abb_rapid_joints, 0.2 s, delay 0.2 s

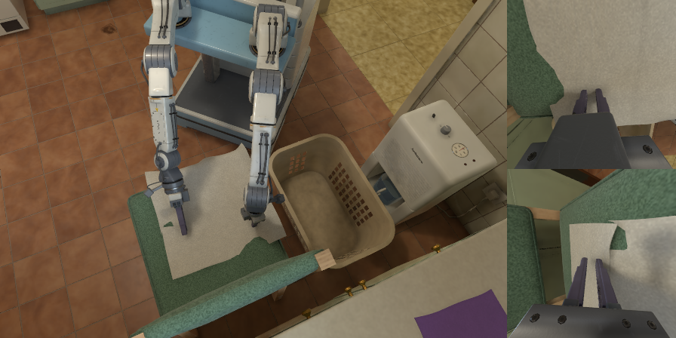R joints -24 81 53 -59 -10 -38, 949 150 511, 64 45 -63, -51 -36 -78, 16. L joints 17 73 54 0 53 -62, 834 351 501, 0 -1 -100, -71 -70 0, 16. Torso joints 429. Camera 1167 431 1606, -42 -12 -90, -36 93 4
T_ROB_R: MoveAbsJ [-23.7,81.3,53.4,-59.2,-10.5,-38.4], vmax, fine, tool0;
T_ROB_R: g_MoveTo 15.7;
T_ROB_L: MoveAbsJ [16.8,73.1,54.0,0.5,53.1,-62.3], vmax, fine, tool0;
T_ROB_L: g_MoveTo 15.8;
Set_torso [429.1];

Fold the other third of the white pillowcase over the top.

T_ROB_R: MoveAbsJ [-23.7,82.4,51.2,-64.2,-9.9,-33.2], vmax, fine, tool0;
T_ROB_R: g_MoveTo 15.9;
T_ROB_L: MoveAbsJ [17.0,74.1,52.4,0.2,53.5,-62.3], vmax, fine, tool0;
T_ROB_L: g_MoveTo 16.0;
